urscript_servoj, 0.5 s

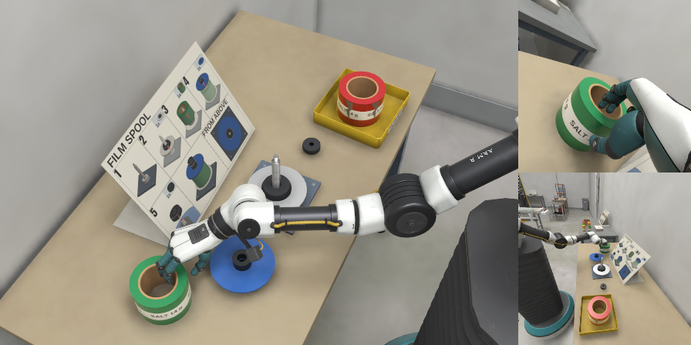R joints 47 -14 45 18 -39 -33, 713 -6 86, 31 18 -93, 81 47 36, 44, tips 15 17 124, 24 76 125, 6 77 125, -10 40 66, -21 39 59. Torso joints 447. Base. Camera 424 576 1251, 11 -60 -80, -99 -14 -3
servoj([0.8126, -0.2401, 0.7796, 0.3150, -0.6775, -0.5817])
rq_move(137)
set_thumb([0.015, 0.017, 0.124])
set_index([0.024, 0.076, 0.125])
set_middle([0.006, 0.077, 0.125])
set_ring([-0.010, 0.040, 0.066])
set_little([-0.021, 0.039, 0.059])
set_torso([0.447])
set_base([0.000, 0.000, 0.0000])

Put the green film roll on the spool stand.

servoj([0.8443, -0.2284, 0.6443, 0.3827, -0.5795, -0.6484])
set_index([0.024, 0.075, 0.125])
set_middle([0.006, 0.076, 0.125])
set_little([-0.021, 0.039, 0.060])
